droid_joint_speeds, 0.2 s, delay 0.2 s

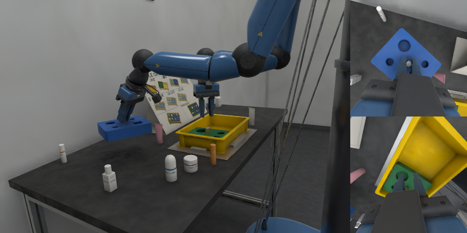R joints -32 1 99 -1 -100 94, 390 -23 887, 1 -1 -100, -88 -48 -1, 27. L joints 1 16 82 7 -69 -14, 645 200 928, 49 -10 -87, -21 -98 0, 15. Torso joints 786. Base. Camera 181 1010 1167, 31 -92 -26, -95 -30 -6

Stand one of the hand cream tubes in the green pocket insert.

[0.64, -0.08, 0.17, -0.05, -0.08, -0.53, 0.56, -0.25, -0.39, 0.59, 0.22, -0.28, -0.39, 1.00, 0.000, 0.000, 0.000, 0.00]
